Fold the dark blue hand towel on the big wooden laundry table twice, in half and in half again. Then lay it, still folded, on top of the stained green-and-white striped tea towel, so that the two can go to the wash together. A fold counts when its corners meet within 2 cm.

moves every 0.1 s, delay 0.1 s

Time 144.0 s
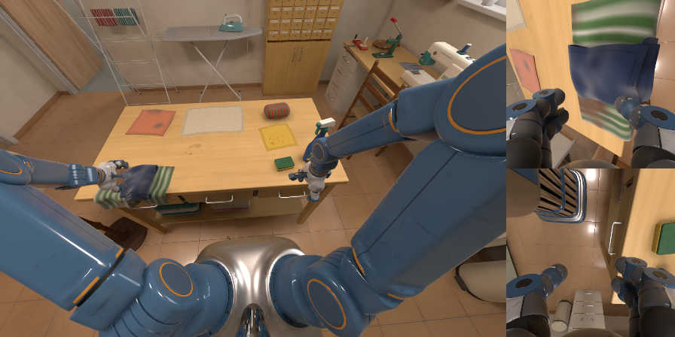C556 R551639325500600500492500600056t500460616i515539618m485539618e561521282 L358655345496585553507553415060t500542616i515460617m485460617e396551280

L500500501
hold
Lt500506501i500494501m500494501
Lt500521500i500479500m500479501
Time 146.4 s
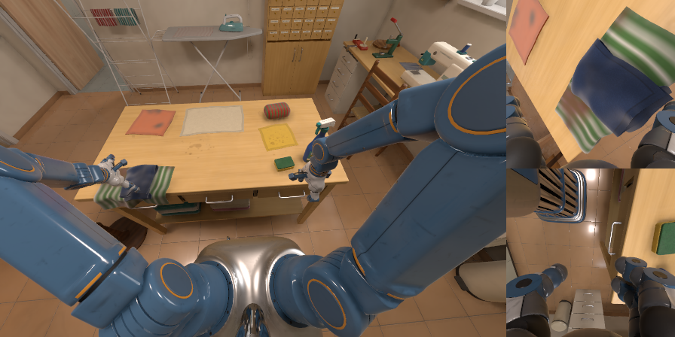C556 R551639325500600500492500600056t500460616i515539618m485539618e561521282 L357658350491583556569545444115t500592600i515412605m485410603e396554283

L499503504502485491500
L499503505502486492500
L500503505502486492500
L500504505503485492500
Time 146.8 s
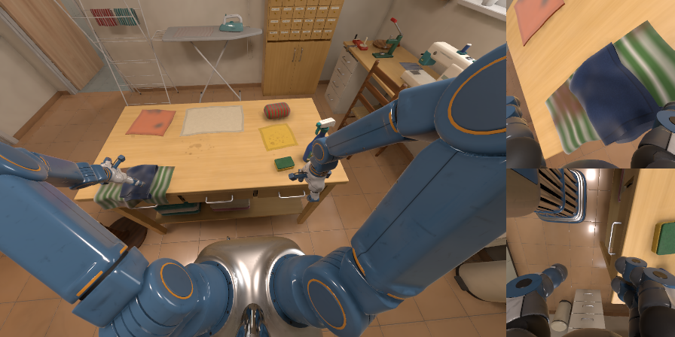C556 R551639325500600500492500600056t500460616i515539618m485539618e561521282 L356659352489582557585537463115t500592600i515412605m485410603e396556285

L500504504503485492500
L499504504502485492500
L499504505502485492500
L500504505502485492500
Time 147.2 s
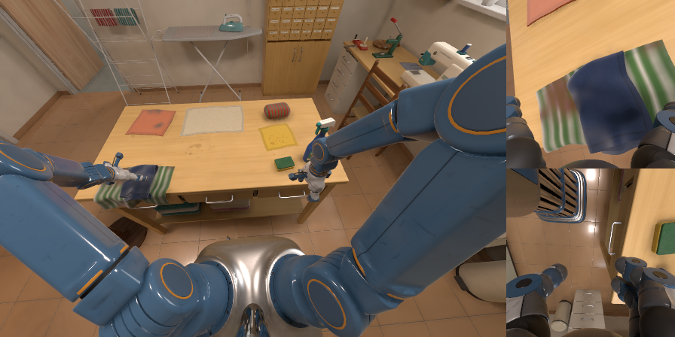C556 R551639325500600500492500600056t500460616i515539618m485539618e561521282 L356661354486581557596525488115t500592600i515412605m485410603e396558287

L500504505502485492500e503504508
L499505504502486492500e503505508
L499505505503486492500e502505506
L499507504502488493500e499507504
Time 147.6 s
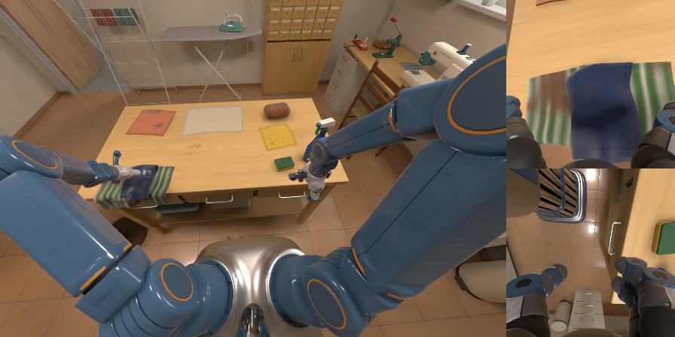C556 R551639325500600500492500600056t500460616i515539618m485539618e561521282 L356663356484581556599514508115t500592600i515412605m485410603e397559289

L500509504502492495500e497509503
L499514505502495498500e494513502
L499519505
L500522505501500501500
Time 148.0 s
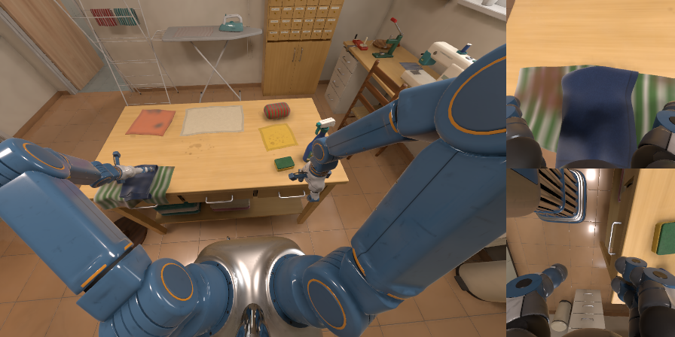C556 R551639325500600500492500600056t500460616i515539618m485539618e561521282 L355668359482581556597506523115t500592600i515412605m485410603e396563291

L500522505502501501500
L499515503
hold
L500499500
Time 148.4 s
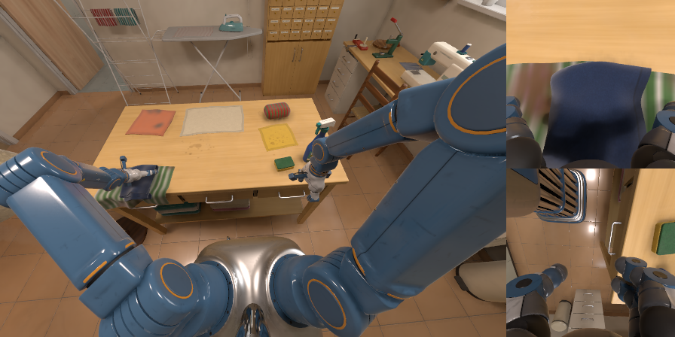C556 R551639325500600500492500600056t500460616i515539618m485539618e561521282 L355677360482580558597506522115t500592600i515412605m485410603e394571293

hold
hold
hold
L500506500
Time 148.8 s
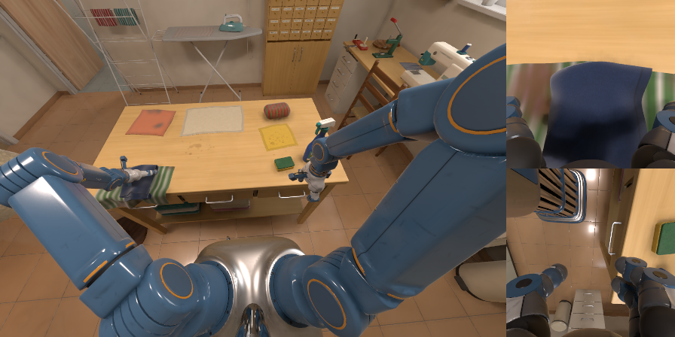C556 R551639325500600500492500600056t500460616i515539618m485539618e561521282 L355677360482580558597506522115t500592600i515412605m485410603e394571293

L500512500
L500514500501500501500
L500511500
L500509500
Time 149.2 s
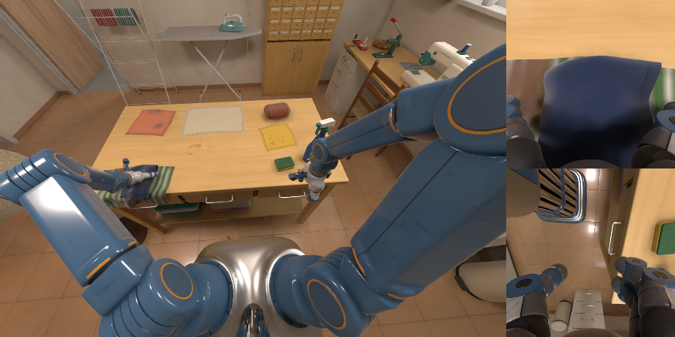C556 R551639325500600500492500600056t500460616i515539618m485539618e561521282 L355682361481579559597507522115t500592600i515412605m485410603e394575295

L500507499
L500505499
L500503500
hold
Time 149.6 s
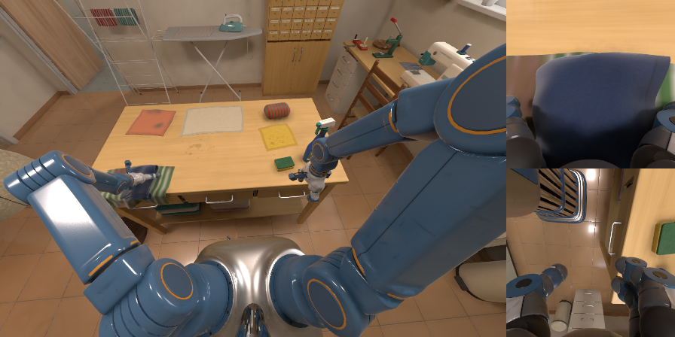C556 R551639325500600500492500600056t500460616i515539618m485539618e561521282 L355684361481579559597507522115t500592600i515412605m485410603e395577296

Lm500498499
hold
Lt500499501m500499499
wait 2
L499502500
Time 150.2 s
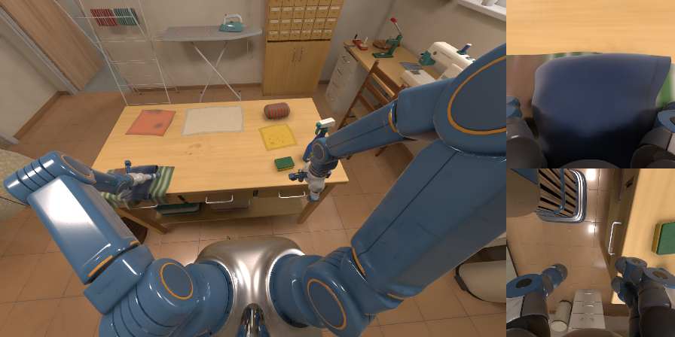C556 R551640325500600500492500600056t500460616i515539618m485539618e561521282 L355684361482579559597506522115t500591600i515412605m485409603e394578296

L499503501
L499503504500500502500m500500499
L498502507500499502500m500500499
L498503510
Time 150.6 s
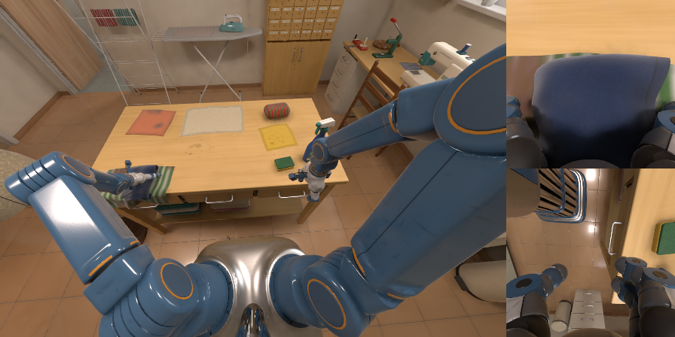C556 R551639325500600500492500600056t500460616i515539618m485539618e561521282 L355684362482578559597506522115t500591600i515412605m485410603e394578296

L497503513501499502500m500499498
L496503515501498502500m500499497
L496503517m500499497
L496503520500499502500m500499496
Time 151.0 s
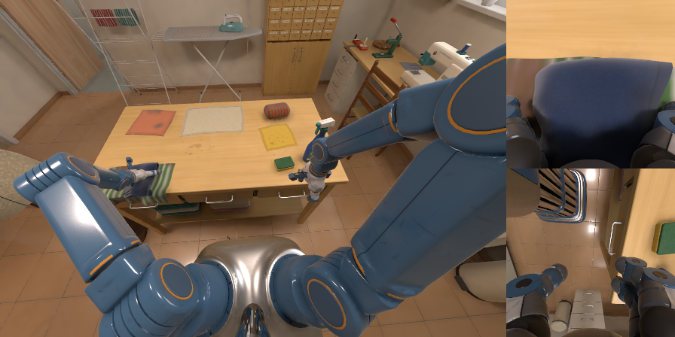C556 R551639325500600500492500600056t500460616i515539618m485539618e561521282 L355684367480578560597506524115t500592600i515412605m485410604e394580298

L496503522501499502500m500499496
L495503523m500499495
L494502523501498502500m500498495
L495502516m500497494
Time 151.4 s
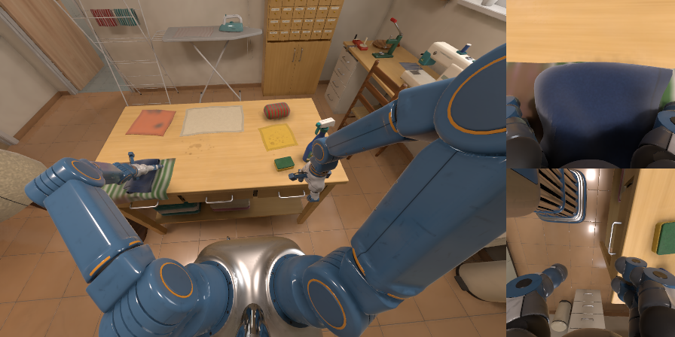C556 R551639325500600500492500600056t500460616i515539618m485539618e561521282 L353684375479577561597506525115t500592600i515412605m485410604e394585298

Lm500497493
L497502503m500496492
Lm500496492
Lm500497493
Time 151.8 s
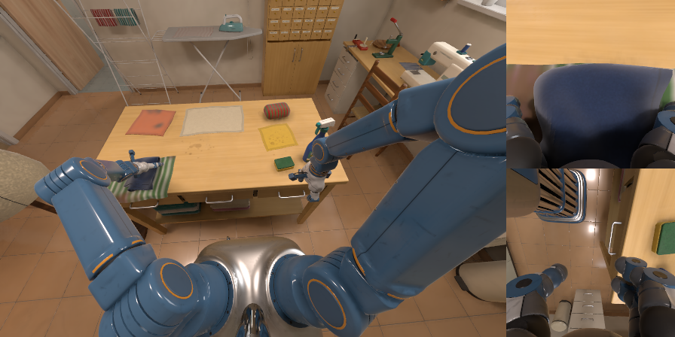C556 R551639325500600500492500600056t500460616i515539618m485539618e561521282 L353684378478576561596506526115t500592600i515412605m485407601e395588300

Lm500501500
Lt500499501m500502502
Lm500502502
hold
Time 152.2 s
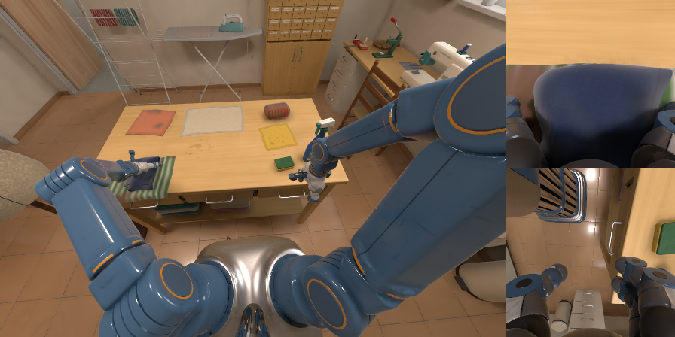C556 R551639325500600500492500600056t500460616i515539618m485539618e561521282 L353684377478576561596506526115t500592600i515412605m485409603e395588300

hold
hold
L497503508500500502500
L496503514501500502500m500499498
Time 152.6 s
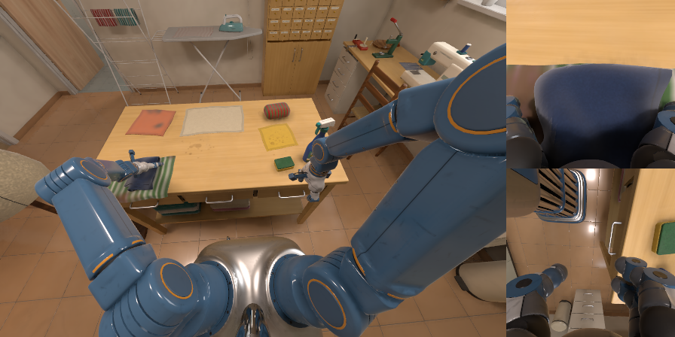C556 R551639325500600500492500600056t500460616i515539618m485539618e561521282 L353684378478576561596506526115t500592600i515412605m485410604e395588300

L497503517502500503500m500499497
L497504517502500503500m500498497
L496504516502500503500m500498496
L496504517502500503500m500498496
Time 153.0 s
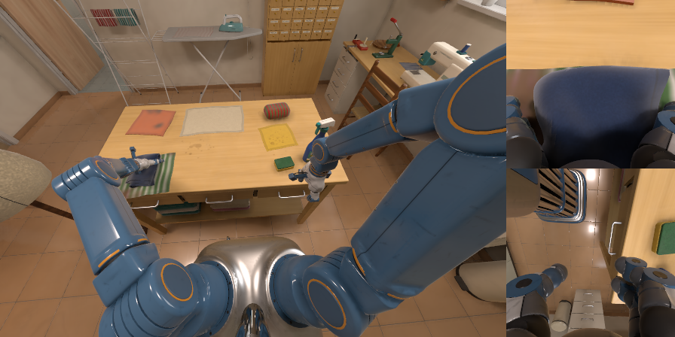C556 R551639325500600500492500600056t500460616i515539618m485539618e561521282 L352684385478573565596507526115t500592600i515412605m485410604e398593304

L496505517502500503500m500498496
L496505517502500503500m500498495
L496505516502499504500m500498495
L496506517502499504500m500498494
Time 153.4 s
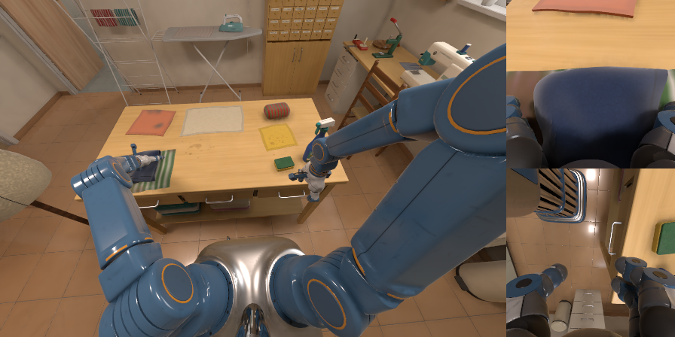C556 R551639325500600500492500600056t500460616i515539618m485539618e561521282 L350684390477571567596507526115t500592600i515412605m485410603e401598306

L496506517502500504500m500497493
L497506516m500496492
L498506510m500496492
L500506505500499503500m500496492
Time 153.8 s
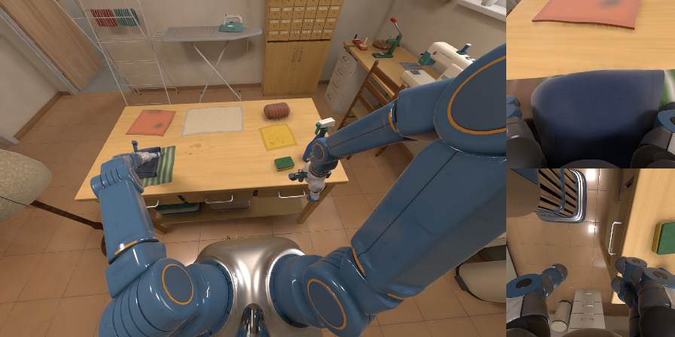C556 R551639325500600500492500600056t500460616i515539618m485539618e561521282 L349684396477568569596507526115t500592600i515412605m485408601e404606308

Lm500497493
Li500497498m500497493
Lt500498502m500498494
L500502501m500498494
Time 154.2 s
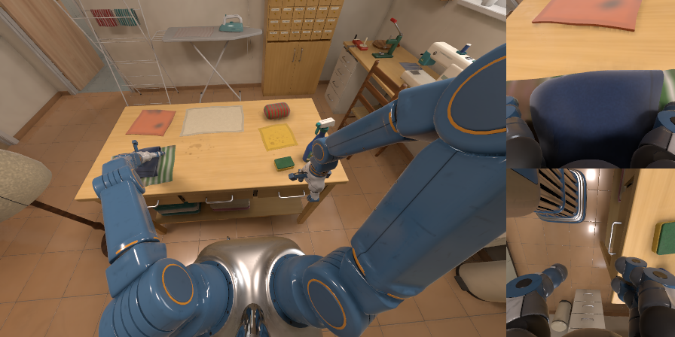C556 R551639325500600500492500600056t500460616i515539618m485539618e561521282 L349684397476568570596507526115t500592600i515410603m485405598e405607309

L500497501499500503500m500498494
L499490501m500498494
L500482500m500500497
L501474498t500501499m500503502
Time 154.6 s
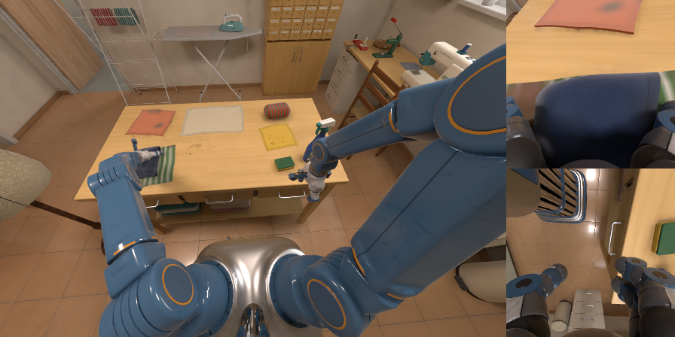C556 R551639325500600500492500600056t500460616i515539618m485539618e561521282 L350681396475568569596509526115t500590602i515409603m485405598e405604308

L501470497500500501500m500503504
L501475495499504503500m500503503
L501482494497508505500t500501499
L500486493496511507500
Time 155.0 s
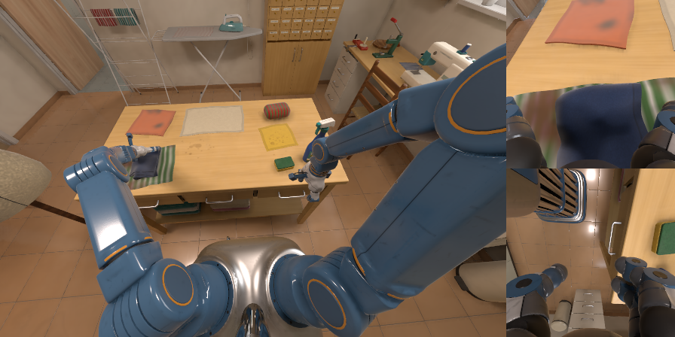C556 R551639325500600500492500600056t500460616i515539618m485539618e561521282 L350670395475568569597513522115t500591601i515409603m485409603e403591307

L501488493495514508500
L501489492495514508500
L502489492495514508500
L502488491495514509500
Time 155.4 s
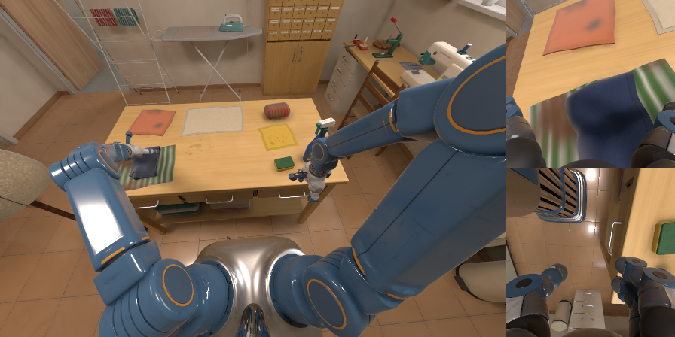C556 R551639325500600500492500600056t500460616i515539618m485539618e561521282 L351665392481570569597525501115t500592600i515409603m485410604e402584305

L503490491495515509500
L503490491495515508500e502489499
L502490491495514508500
L503490491495514508500
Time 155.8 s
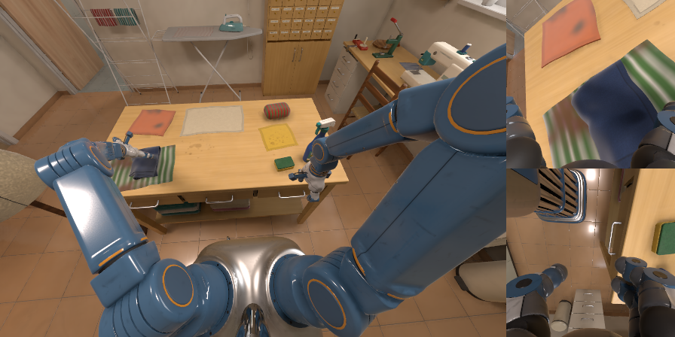C556 R551639325500600500492500600056t500460616i515539618m485539618e561521282 L352660388487573567590537477115t500592600i515409603m485410604e402578304

L503491490495514509500
L503491490495514509500
L503491489495514508500
L504492489495514508500
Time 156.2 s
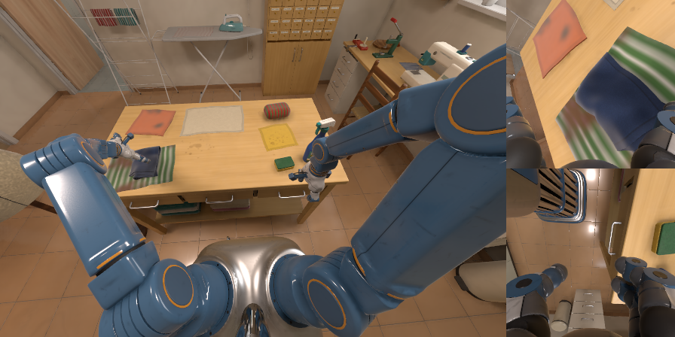C556 R551639325500600500492500600056t500460616i515539618m485539618e561521282 L353656384491577564577546456115t500592600i515409603m485410604e402573302

L504493489495514508500
L504493489495514509500
L504493488495514509500
L504494487495514508500
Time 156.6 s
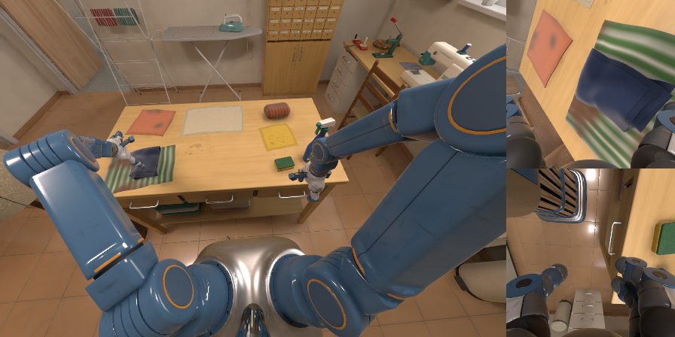C556 R551639325500600500492500600056t500460616i515539618m485539618e561521282 L355653379494580559558551437115t500592600i515409603m485410604e403567300

L504494487495514508500
L504495487495514508500
L504495487494514509500
L505496486494514509500
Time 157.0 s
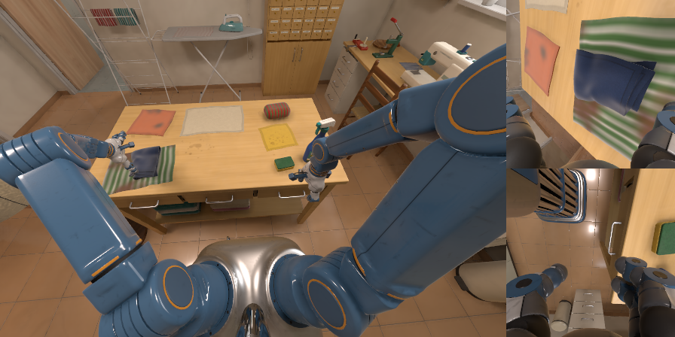C556 R551639325500600500492500600056t500460616i515539618m485539618e561521282 L356651373496584554536552423115t500592600i515409603m485410604e403562298

L505496486495514508500
L505497486495514508500
L505497486495513508500
L503498491497508505500
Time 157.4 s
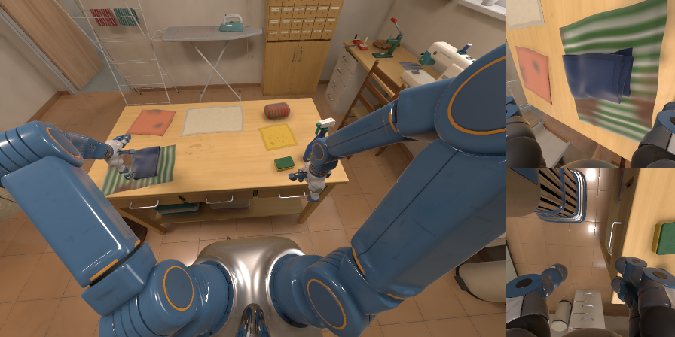C556 R551639325500600500492500600056t500460616i515539618m485539618e561521282 L359649367495587548511548413115t500592600i515409603m485410604e405557296

hold
hold
hold
Lt500499501i500501501m500499500
Lt500495505i500506505m500504504
